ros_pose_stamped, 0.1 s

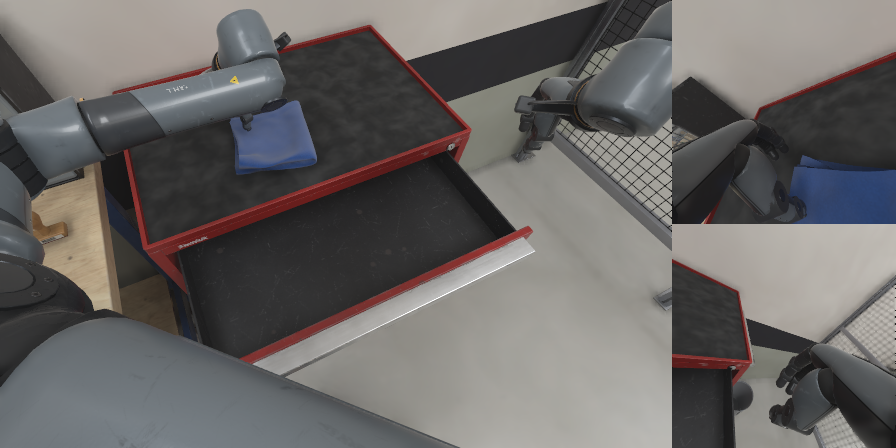R 621 -128 1092, 14 1 -99, 99 8 14, 24, tips 17 26 124, 25 67 125, 6 67 124, -14 68 121. L 573 418 1009, -1 2 -100, -18 -98 -2, 65, tips 17 -5 123, 27 -87 125, 6 -87 125, -16 -87 121. Camera 116 23 1493, 50 18 -84, 34 -94 0
right_pose: {position: {x: 0.6205, y: -0.1277, z: 1.0919}, orientation: {x: 0.677, y: 0.733, z: 0.050, w: 0.047}}
right_gripper: {position: 0.0244}
right_thumb: {thumb_x: 0.0168, thumb_y: 0.0263, thumb_z: 0.1238}
right_index: {index_x: 0.0253, index_y: 0.0671, index_z: 0.1248}
right_middle: {middle_x: 0.0056, middle_y: 0.0673, middle_z: 0.1244}
right_ring: {ring_x: -0.0144, ring_y: 0.0676, ring_z: 0.1211}
left_pose: {position: {x: 0.5734, y: 0.4179, z: 1.0093}, orientation: {x: -0.996, y: 0.090, z: 0.005, w: 0.010}}
left_gripper: {position: 0.0653}
left_thumb: {thumb_x: 0.0172, thumb_y: -0.0050, thumb_z: 0.1234}
left_index: {index_x: 0.0272, index_y: -0.0867, index_z: 0.1246}
left_middle: {middle_x: 0.0056, middle_y: -0.0869, middle_z: 0.1245}
left_ring: {ring_x: -0.0162, ring_y: -0.0870, ring_z: 0.1210}

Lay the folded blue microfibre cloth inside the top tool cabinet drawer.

right_pose: {position: {x: 0.6204, y: -0.1275, z: 1.0920}, orientation: {x: 0.677, y: 0.733, z: 0.050, w: 0.047}}
right_gripper: {position: 0.0247}
right_thumb: {thumb_x: 0.0168, thumb_y: 0.0256, thumb_z: 0.1238}
right_index: {index_x: 0.0251, index_y: 0.0675, index_z: 0.1248}
right_middle: {middle_x: 0.0056, middle_y: 0.0676, middle_z: 0.1249}
right_ring: {ring_x: -0.0148, ring_y: 0.0676, ring_z: 0.1211}
left_pose: {position: {x: 0.5790, y: 0.4192, z: 1.0081}, orientation: {x: -0.988, y: 0.155, z: 0.011, w: -0.017}}
left_gripper: {position: 0.0645}
left_thumb: {thumb_x: 0.0173, thumb_y: -0.0061, thumb_z: 0.1234}
left_index: {index_x: 0.0277, index_y: -0.0869, index_z: 0.1246}
left_middle: {middle_x: 0.0056, middle_y: -0.0872, middle_z: 0.1245}
left_ring: {ring_x: -0.0167, ring_y: -0.0872, ring_z: 0.1210}
